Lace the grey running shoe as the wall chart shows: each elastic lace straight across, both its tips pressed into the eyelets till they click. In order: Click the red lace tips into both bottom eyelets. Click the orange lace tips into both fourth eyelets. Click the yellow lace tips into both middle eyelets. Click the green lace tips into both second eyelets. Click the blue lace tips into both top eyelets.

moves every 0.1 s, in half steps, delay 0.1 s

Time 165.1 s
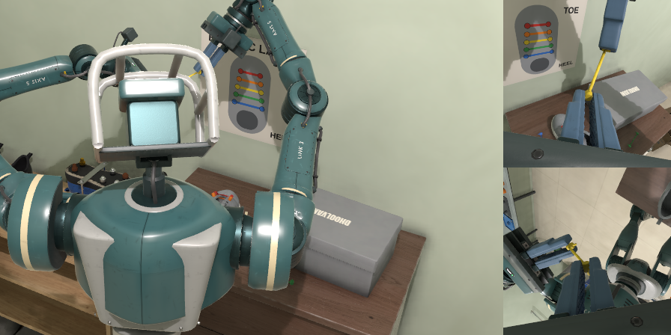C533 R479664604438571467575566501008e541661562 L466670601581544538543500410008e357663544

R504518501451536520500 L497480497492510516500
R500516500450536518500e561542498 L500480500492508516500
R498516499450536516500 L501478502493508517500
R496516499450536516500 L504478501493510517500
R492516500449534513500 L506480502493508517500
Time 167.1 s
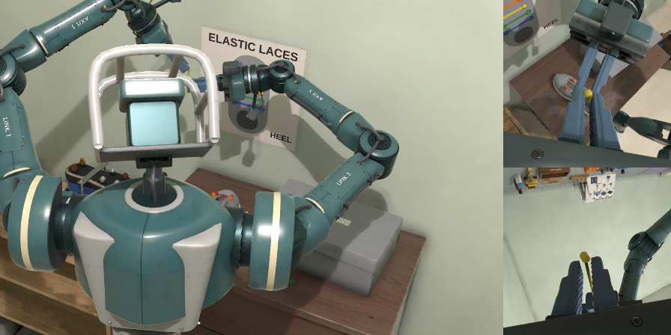C533 R473672604401516497503500400020e576679550 L472660603560579513522499402008e384649555

R504500501
R508500500
R514502502
R518504501
R522504502504498501500
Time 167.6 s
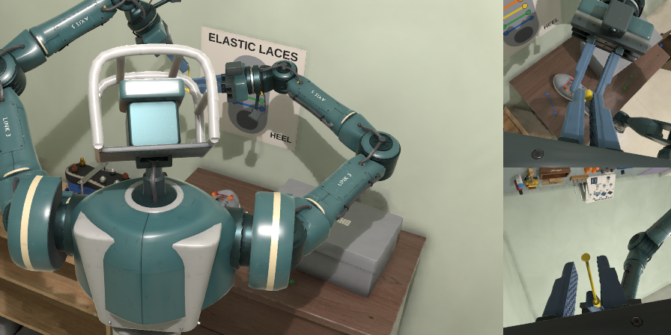C533 R476672604401517497503500400024e577680550 L472660603560579513522499402008e384649555

R523504500516496500500
R522504502531496502500
R520504501553492502500
R518506501576488504500e510520494
R515506500594484504500
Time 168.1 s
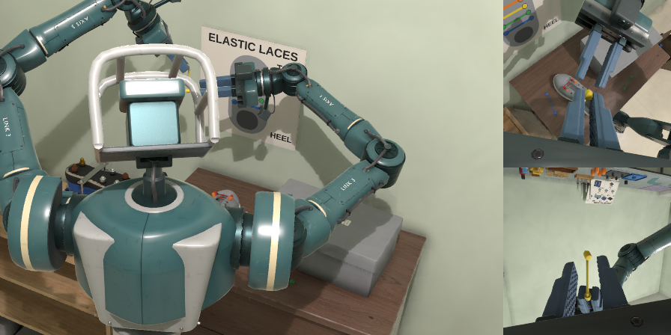C533 R481673604401516497509537408024e580684548 L472660603560579513522499402008e384649555

R513506499605482503500
R508504502609482504500
R504502501611482505500
R500502500611482505500
R500500500611482505500
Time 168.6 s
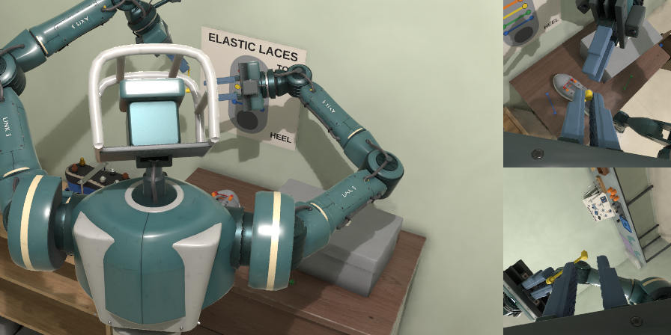C533 R483674604401515496516597481024e579692550 L472660603560579513522499402008e384649555

R500500500608482506500
R500500500608482506500e495522505
R500500500611482505500
R500498500611482505500
R500500500608484506500
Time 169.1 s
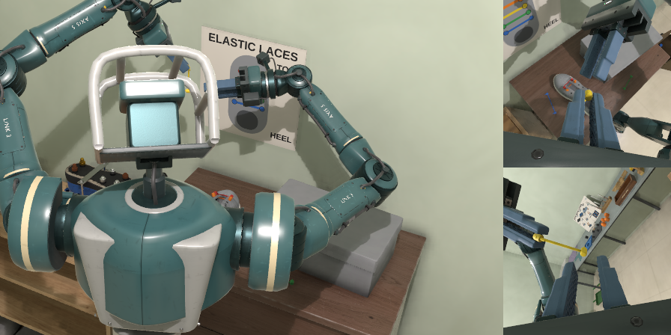C533 R483674603401515495507568573024e577699552 L472660603560579513522499402008e384650555

R500500500602484504500
R500500500586486502500
R500500500567488503500
R500500500543492503500
R500500500522496502500
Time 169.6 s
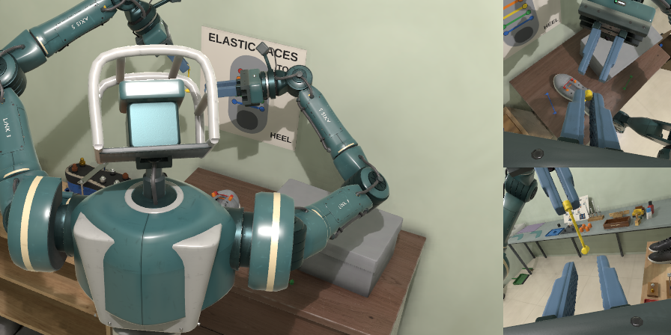C533 R484675603401515494495504600024e574705553 L472660603560579513522499402008e384650555

hold
R500500500502500499500
hold
R500500500500500500500
hold
